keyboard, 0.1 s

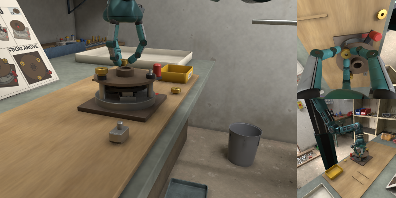R -63 120 652, 1 100 -1, 55 -1 -83, 31, tips 0 -26 152, 16 9 150, -23 13 153. Base. Camera 237, 1 34 94, 100 -2 0

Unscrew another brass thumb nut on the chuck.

> e13 x1
